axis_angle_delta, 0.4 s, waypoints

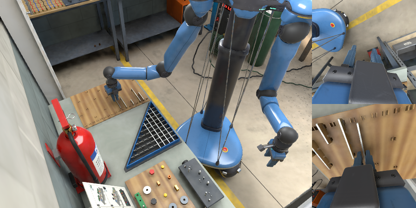R 257 -648 30, 0 0 -100, 77 -64 0, 13. L 419 301 77, 0 0 -100, 97 24 0, 46. Base. Camera 1119 -38 1154, -61 -23 -76, -34 94 -2

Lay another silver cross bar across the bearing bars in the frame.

right position: 0.0 0.0 -0.3; rotation: -0.92 -0.39 -0.09 0.1; gripper: 0.0
base: 0.0 0.0 0.0
